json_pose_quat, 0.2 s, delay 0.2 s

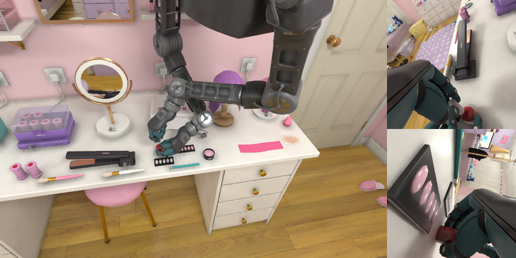R 195 -68 23, 70 -56 -44, 63 78 1, 29, tips 15 23 125, 24 64 126, 6 69 126, -10 40 66. L 198 -72 86, 0 0 -100, -98 -18 0, 3, tips 14 -37 124, 24 -56 126, 6 -54 124, -10 -43 55. Base. Camera 438 561 730, -40 -63 -66, -86 51 4
{"right": {"position": [0.195, -0.068, 0.023], "rotation": [0.498, 0.286, 0.800, -0.173], "gripper": 0.029, "thumb": [0.015, 0.023, 0.125], "index": [0.024, 0.064, 0.126], "middle": [0.006, 0.069, 0.126], "ring": [-0.010, 0.040, 0.066]}, "left": {"position": [0.198, -0.072, 0.086], "rotation": [0.003, -0.768, 0.641, 0.000], "gripper": 0.003, "thumb": [0.014, -0.037, 0.124], "index": [0.024, -0.056, 0.126], "middle": [0.006, -0.054, 0.124], "ring": [-0.010, -0.043, 0.055]}, "base": [0.000, 0.000, 0.000]}

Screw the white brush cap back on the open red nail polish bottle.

{"right": {"gripper": 0.010, "thumb": [0.016, 0.042, 0.120], "index": [0.023, 0.057, 0.123], "middle": [0.006, 0.059, 0.122], "ring": [-0.010, 0.040, 0.062]}, "left": {"position": [0.199, -0.072, 0.083], "rotation": [0.000, -0.771, 0.637, -0.003], "gripper": 0.000, "thumb": [0.018, -0.052, 0.119], "index": [0.021, -0.042, 0.120], "middle": [0.006, -0.053, 0.124]}}
